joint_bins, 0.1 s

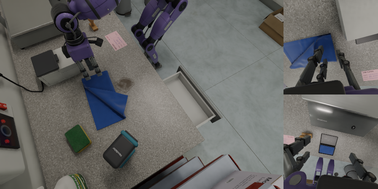R joints 118 43 -54 93 -85 111 -102, 563 30 1080, 0 0 -100, 0 -100 0, 128. L joints -40 143 44 57 123 -72 -6, 661 495 970, 1 16 -99, -11 -98 -16, 40. Torso joints 379. Camera 649 935 1550, -20 -35 -91, -87 49 0

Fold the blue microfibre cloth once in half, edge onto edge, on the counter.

128 128 128 128 128 128 128 255 124 130 128 126 129 131 128 80 128
